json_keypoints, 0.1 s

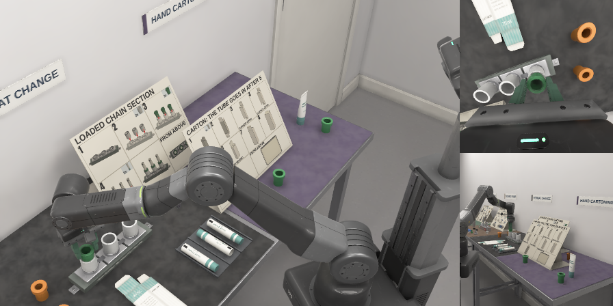R 675 -322 121, 0 0 -100, 96 28 0, 40. Base. Camera 669 663 1307, -28 -69 -67, -93 37 2
{"arm": {"points": [675.3, -321.2, 240.7, 646.5, -330.0, 120.8, 703.8, -313.1, 120.7]}, "base": [0.0, 0.0, 0.000]}

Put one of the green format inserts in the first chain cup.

{"arm": {"points": [675.2, -321.0, 229.4, 665.2, -323.7, 109.5, 684.5, -318.0, 109.4]}}
